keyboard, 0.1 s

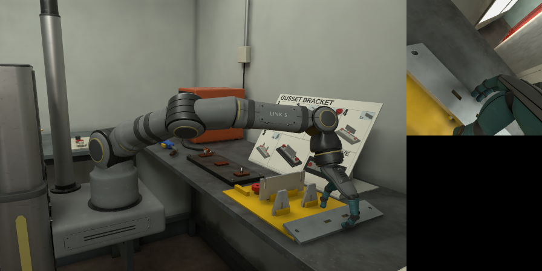R 312 315 631, -11 97 21, 44 23 -87, 56, tips 13 5 104, 18 74 105, 4 74 104. Base. Camera 336, 0 21 98, 100 -1 0

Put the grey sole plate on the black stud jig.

> x19 thumb 0 1 0 index 0 1 0
